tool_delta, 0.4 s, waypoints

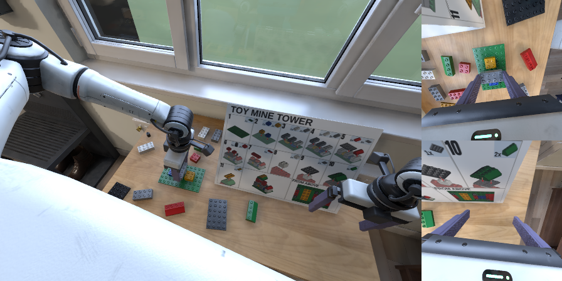R 375 529 128, 0 100 0, 93 0 -38, 128. L -109 542 290, -13 99 4, -25 1 -97, 62. Base. Head 22 52. Camera 595, 0 79 61, 100 0 0

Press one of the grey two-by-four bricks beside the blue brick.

R500500500 L502501507499500500489 B500500500
